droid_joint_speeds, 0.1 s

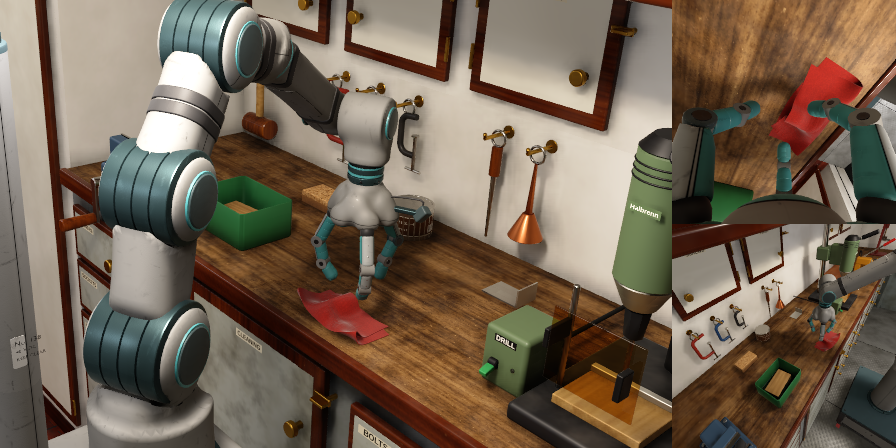R joints 64 11 16 94 0 59 -149, 195 -505 59, 0 1 -100, 7 100 1, 76, tips 0 -48 179, 41 24 179, -41 24 179. Camera -757 428 758, 67 -62 -41, -66 -75 5

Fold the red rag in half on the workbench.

[0.00, 0.07, 0.08, 0.03, 0.00, -0.18, 0.00, 0.59, 0.000, 0.000, 0.000, 0.000, 0.000, 0.000, 0.000, 0.000, 0.000]
